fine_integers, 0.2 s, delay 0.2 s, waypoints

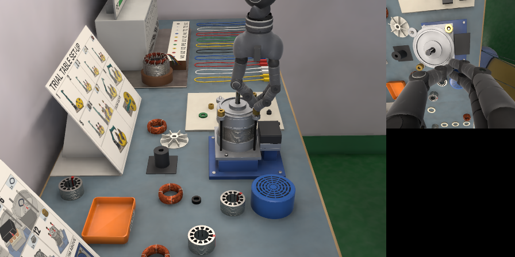R 614 -163 203, -1 0 -100, -98 -21 1, 0, tips 0 -6 175, 15 6 178, -15 7 178. Base. Camera 383 782 727, 33 -78 -53, -93 -37 -3
61365,-16271,20317,24456,-19663,-78,0,0,-620,17545,1517,601,17827,-1517,655,17791,0,0,0

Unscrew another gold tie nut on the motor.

61344,-16379,20280,20156,-24063,-111,0,0,-694,17638,1517,475,17745,-1517,529,17756,10,-2,1
